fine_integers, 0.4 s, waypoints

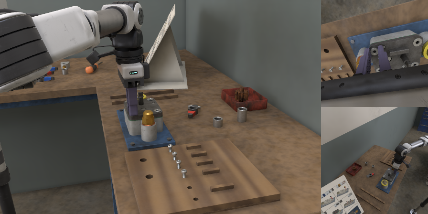R 509 -41 78, 0 0 -100, 0 100 0, 17. Base. Camera 400 -822 383, 21 91 -36, 97 -24 -3
50886,-4143,7844,20,31402,-12,1693,0,0,0

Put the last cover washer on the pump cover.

50886,-4043,7544,18,31402,-21,3193,6,2,1
